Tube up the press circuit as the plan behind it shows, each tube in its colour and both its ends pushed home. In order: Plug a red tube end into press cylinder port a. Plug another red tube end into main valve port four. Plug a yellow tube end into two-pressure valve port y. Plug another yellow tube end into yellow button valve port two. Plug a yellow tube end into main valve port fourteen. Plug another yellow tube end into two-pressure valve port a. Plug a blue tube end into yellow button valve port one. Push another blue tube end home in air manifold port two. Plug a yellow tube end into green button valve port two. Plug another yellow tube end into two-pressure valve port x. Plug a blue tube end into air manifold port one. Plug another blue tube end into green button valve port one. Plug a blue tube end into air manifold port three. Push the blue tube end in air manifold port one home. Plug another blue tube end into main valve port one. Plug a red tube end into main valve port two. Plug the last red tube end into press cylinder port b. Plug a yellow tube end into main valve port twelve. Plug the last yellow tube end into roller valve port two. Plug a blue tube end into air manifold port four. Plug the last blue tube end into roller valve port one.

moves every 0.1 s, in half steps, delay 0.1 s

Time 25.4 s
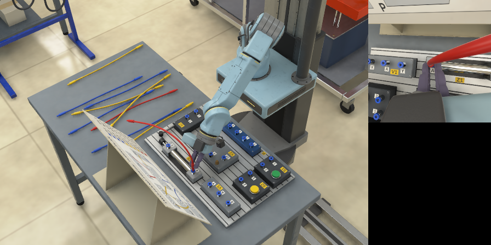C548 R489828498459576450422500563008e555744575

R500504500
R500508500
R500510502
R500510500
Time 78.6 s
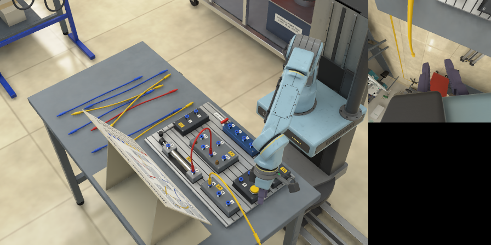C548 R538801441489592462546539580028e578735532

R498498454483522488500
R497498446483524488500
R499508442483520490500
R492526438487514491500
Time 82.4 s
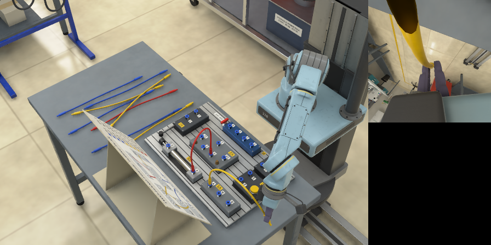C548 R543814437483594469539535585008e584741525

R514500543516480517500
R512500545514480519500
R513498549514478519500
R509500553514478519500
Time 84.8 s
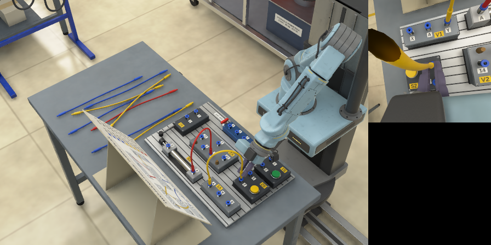C548 R529827487448577462441500581008e605730536

hold
R500504498
R500506498
R500506498
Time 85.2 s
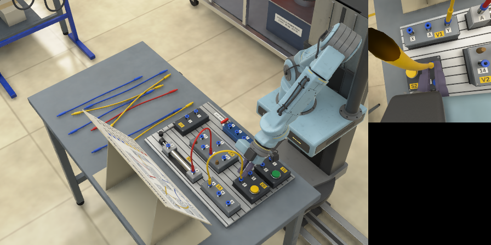C548 R529828486448577462441500581008e605731535

R500504498
R500506498
R500510500
hold
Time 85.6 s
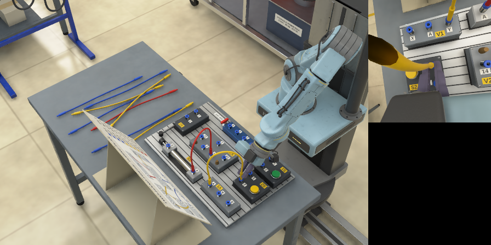C548 R529828486448577462441500581008e606731534

hold
R500504500
R500500500
R498498502
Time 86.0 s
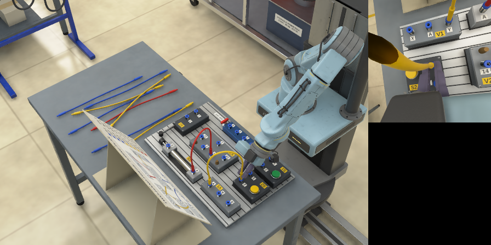C548 R529828486448576462441500581008e606731534

R498498502500500498500
hold
hold
R500500502
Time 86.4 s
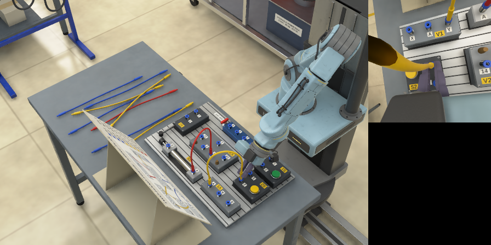C548 R529828486448577462441500581008e605731535

R498500504
hold
hold
hold
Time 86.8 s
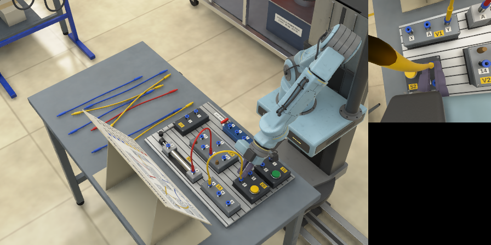C548 R529828487448577462441500581008e605730535

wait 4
R502500498
hold
hold
hold
R498502500
R498504500
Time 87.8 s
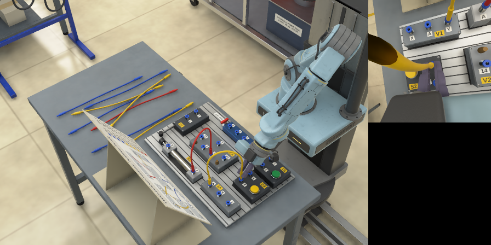C548 R529828486448577462441500581008e605730535

R500506502
R500506502
hold
R500504502
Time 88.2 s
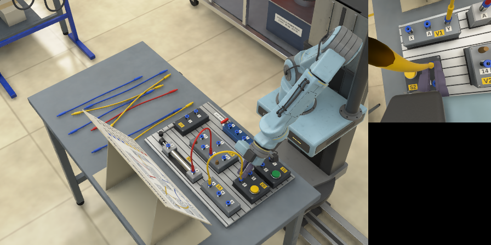C548 R529829486448577462441500581008e606731534

hold
hold
R500510500
R500516500
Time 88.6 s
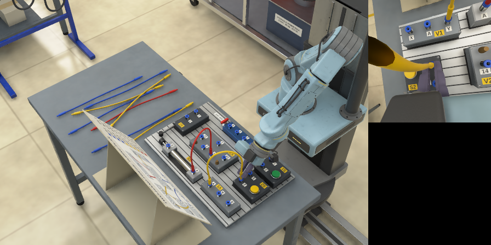C548 R529829486448577462441501581008e606732534

R498518500
R498520500
R498522500
R500524500
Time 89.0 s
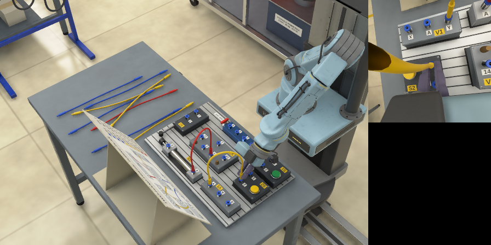C548 R529831486448576462441500581008e607734531

hold
hold
R498518500
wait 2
R500510500
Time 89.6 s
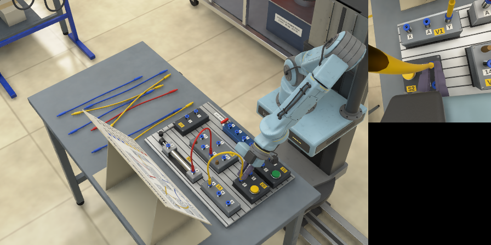C548 R529831486447576461441500581008e608734531

R500502500
R500498500
R500494500
hold
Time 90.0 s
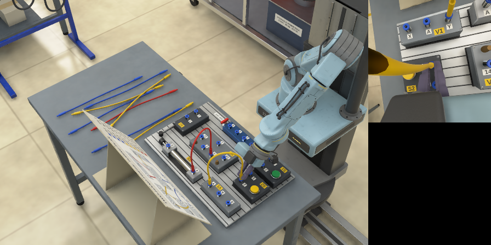C548 R529831486448577462441500581008e606733532

hold
R500494500500500500514
R500494500500500502511
hold
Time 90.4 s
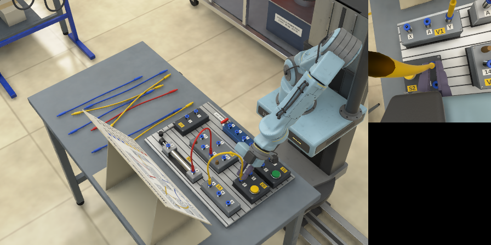C548 R529830486449577463441500581016e605732533

R500500502500500500500
R502498502
R515482509
R530464517502500498500
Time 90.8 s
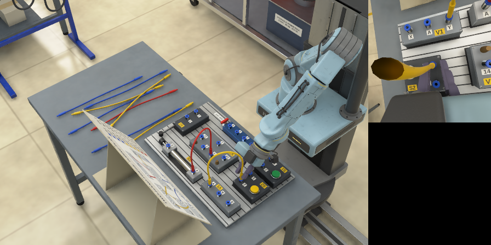C548 R530830487448577463441500581019e606732533

R539446531503500494500
R540438544507500491500
R528444566509500489500
R512456583509500487500
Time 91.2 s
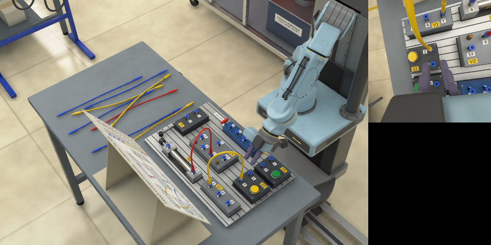C548 R538816497453582466441500581019e599717558

R496468589511500485500
R488478585513498485500
R480486582513498485500
R476492583512500483500
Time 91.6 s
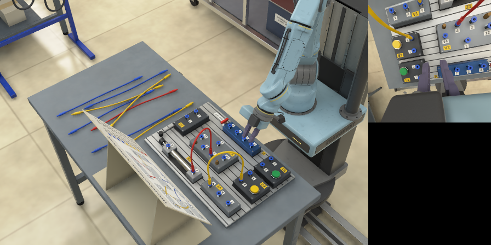C548 R537811513461588472441500581019e591711576

R471496581514498483500
R466494584514498481500
R460492586514498481500
R456492586514498483500
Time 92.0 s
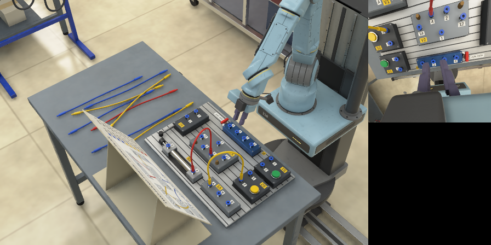C548 R530810532474595480441500580019e589710586

R450494589514496483500
R448494591514496483500
R450494591516498482500
R450494591516498480500e470508479
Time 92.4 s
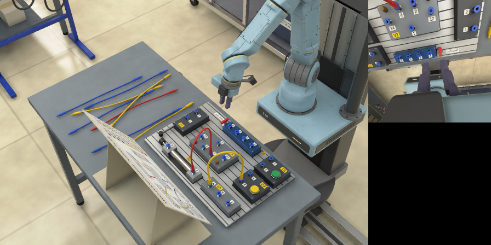C548 R518808554489599492439500579019e584710587

R450496587514498481500
R449498583514498483500
R446498587516498482500
R444498584516496480500
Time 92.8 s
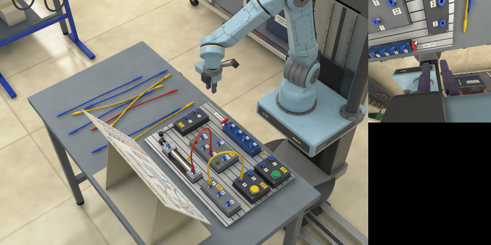C548 R508807571502600501438500578019e577712583

R444498584518496480500
R444502584518498482500
R444506586518498482500
R442510586516496482500
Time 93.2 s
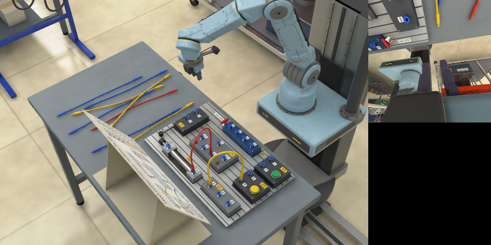C548 R496807590517598514436500577019e561718577

R442512584516496482500
R442516584516496482500
R443520582516496482500
R443524582516496482500
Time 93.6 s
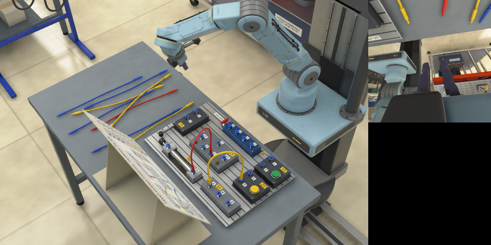C548 R483810609530592527434500575019e542728576

R443528582516496482500
R443532580518496480500
R447538573520496480500
R454550565522496480500
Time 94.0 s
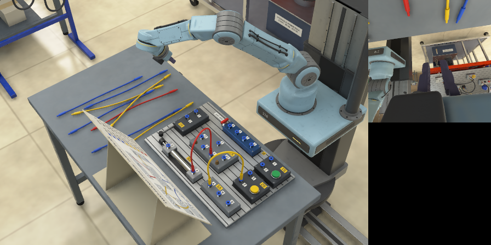C548 R470816627542582539432500573019e523743580

R465562552520496478500
R481576528514496483500
R495580507509498491500
R502566500506498495500
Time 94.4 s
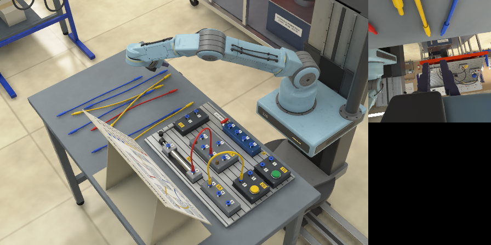C548 R464831636551570550430501571019e509763582

R500548500
R500524500
R500508498
hold
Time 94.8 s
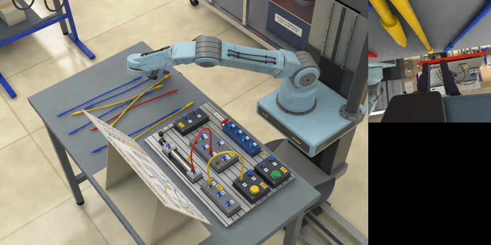C548 R464840636552568552429500571019e506769582

hold
R500506500
R500516500e495512492
R500524500
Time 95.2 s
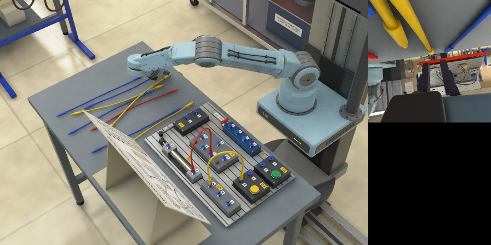C548 R464841636552568551429500571019e506769582

R500528498
R500522500
R500514500
hold
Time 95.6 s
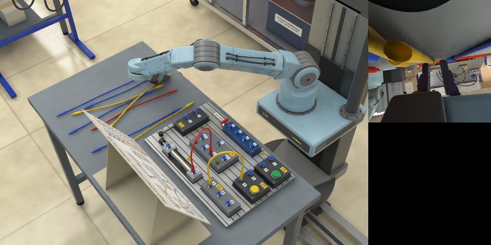C548 R464846635552568552429500571019e504773581

R500502500
R500500500502500500480
hold
R500500500
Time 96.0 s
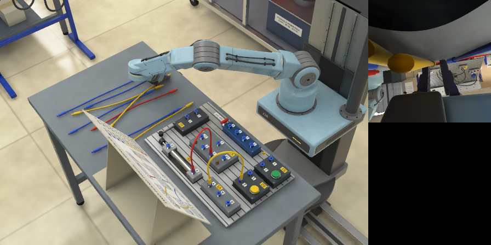C548 R464846635552568552429500571016e504773581

hold
hold
hold
hold
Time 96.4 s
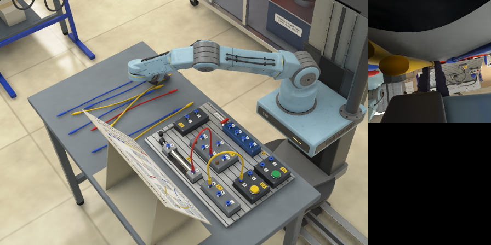C548 R464846636552568552429500571009e504773580

hold
Re499504494
Re500512480
Re499520472
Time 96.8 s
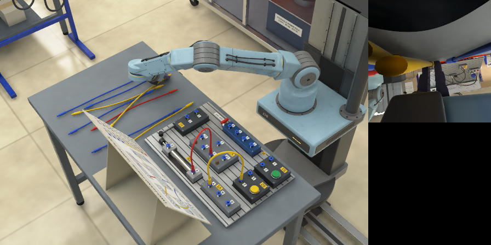C548 R464846636552568552429500571008e504774580

Re499524470
Re499526470
Re497528470
Re497528472
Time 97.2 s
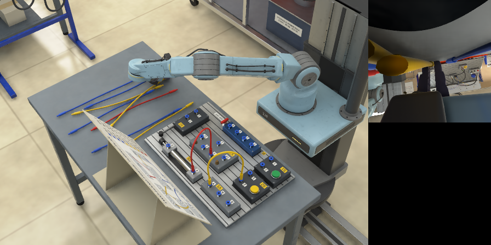C548 R464846635552568552429500571008e504780572

Re498530474
Re500532476
R500494498498500502500e500522480
R496476498495500507500
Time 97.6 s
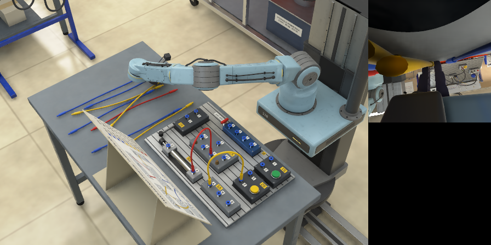C548 R464846635552568552429500571008e503785568

R494452497489498511500
R491430495485498515500e519436508
R489418491484498518500
R487412485486498517500
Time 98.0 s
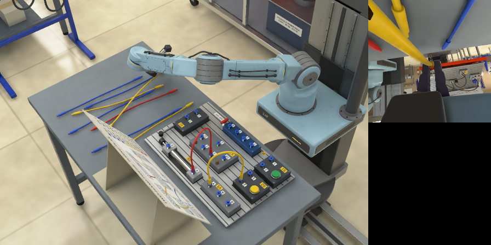C548 R462832634543578545428499570008e507774568

R486410483488498517500
R488412477488496517500e532436503
R491414473490494517500
R493412469490494517500
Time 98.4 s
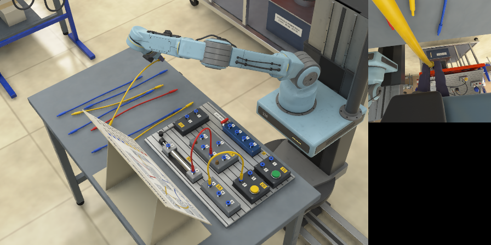C548 R460815630532586539427496568008e512762569

R495418468490494519500
R499432468492490523500
R505446469494486527500e560442472
R509458471497484528500
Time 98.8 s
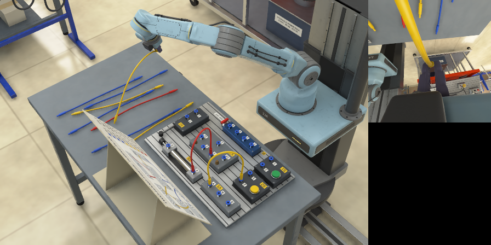C548 R459798623515592535423488563008e522748569

R509468471499484528500
R511470471501484528500
R514472473501484528500
R514476473501484528500
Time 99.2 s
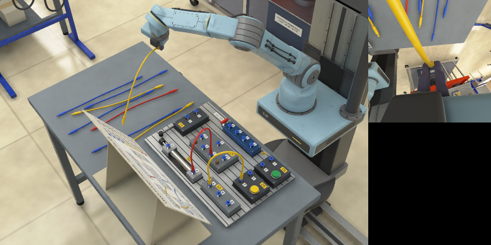C548 R461791616490593535421472554008e537737562

R514480473501484528500
R515484470500484526500
R519484472500484526500e572466493
R519486472501484528500
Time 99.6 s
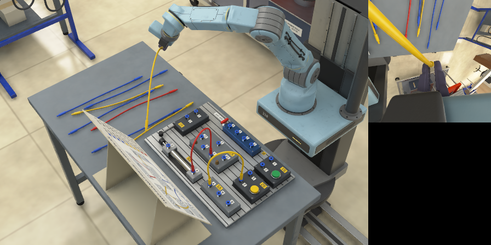C548 R465786610467589532422455544008e553727560

R517490470501484528500
R517492470498484526500
R518492472496484526500
R521494470492484527500
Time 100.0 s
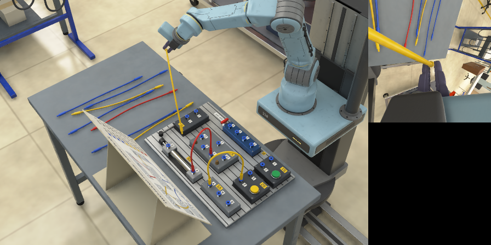C548 R469784604446580527428439535008e568720562

R523496470488484525500
R521498470482486522500
R519496470478486518500
R521496470477486516500
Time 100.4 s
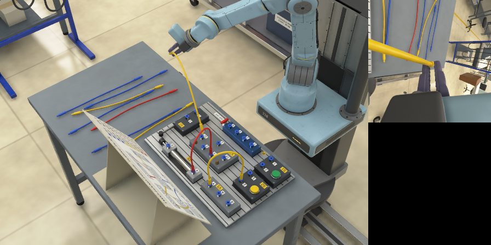C548 R473783597429570512437431534008e581713576

R521496470475486516500
R521496468475488516500
R523496468473488517500
R525500462475486514500
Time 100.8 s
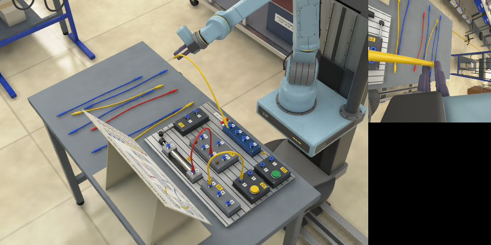C548 R479782589420559490443430542008e589709604

R528502459473486515500
R532500453473490513500
R535500447472492507500
R542506432474496498500
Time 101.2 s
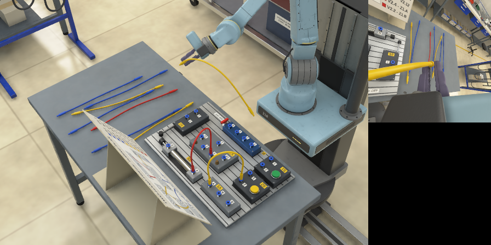C548 R485782580417549474445433550008e589712621

R547510423475502490500
R547516417478506482500
R547522417482508478500
R547524421486508477500
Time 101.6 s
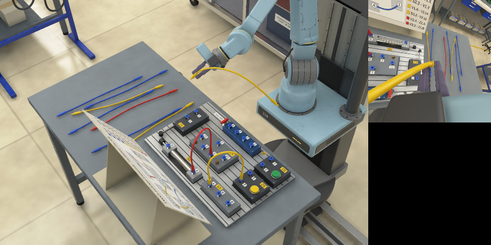C548 R496785561421552467441450563008e590711616

R549526423488508477500
R546528429488508479500
R539526440490506483500
R530518453493504487500
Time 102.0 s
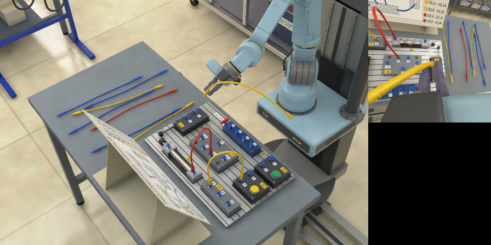C548 R505791547427560467439464570008e592709606

R519510468495502490500
R509506485
hold
hold
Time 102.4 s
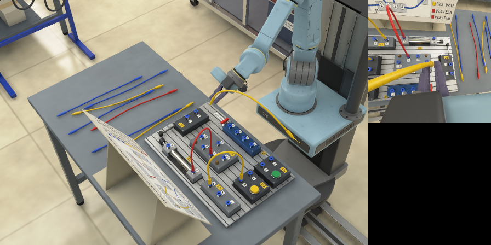C548 R508793541430563466438469572008e592709601

hold
hold
hold
hold
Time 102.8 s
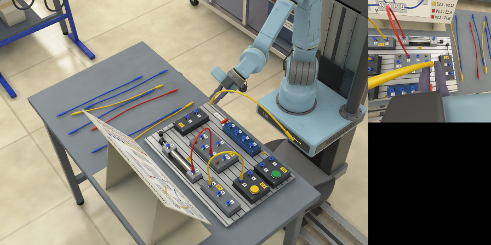C548 R508793542430563466438469572008e592709601

hold
hold
hold
hold
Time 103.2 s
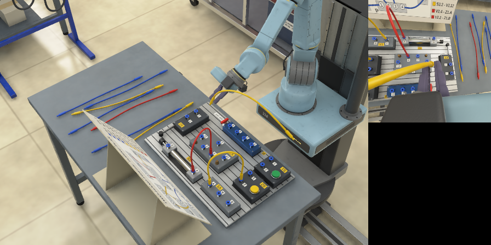C548 R508793542430563466438469572008e592709601

hold
hold
hold
hold
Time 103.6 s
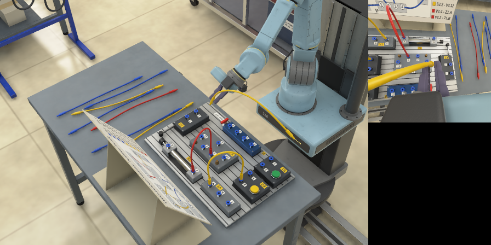C548 R508793542430563466438469572008e592709601

hold
hold
hold
hold
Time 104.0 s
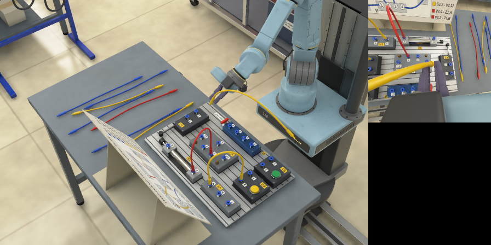C548 R508793542430563466438469572008e592709601

hold
hold
hold
hold
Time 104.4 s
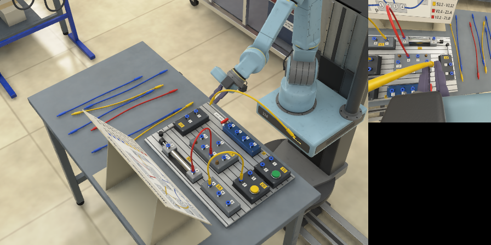C548 R508793542430563466438469572008e592709601

hold
hold
hold
hold
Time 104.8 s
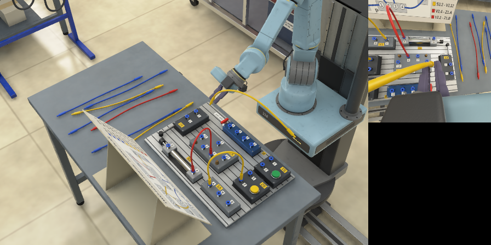C548 R508793542430563466438469572008e592709601

hold
hold
hold
hold
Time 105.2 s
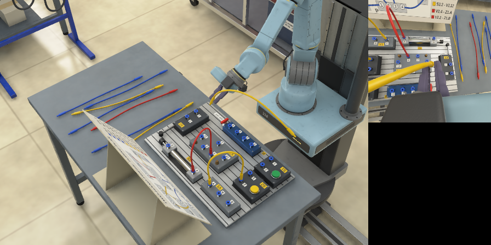C548 R508793542430563466438469572008e592709601

hold
hold
hold
hold
